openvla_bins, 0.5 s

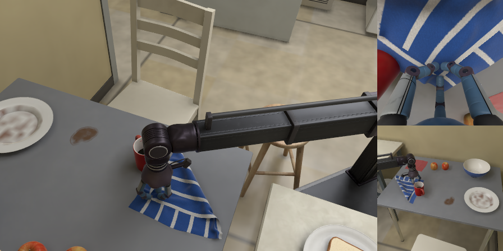R -94 207 1003, -5 68 73, -15 72 -68, 16, tips 0 -10 146, 8 5 146, -25 14 147. Camera 897, 5 -68 -73

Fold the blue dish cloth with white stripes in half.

128 128 128 128 128 128 0 128 134 128 123 125 128 132 126 128
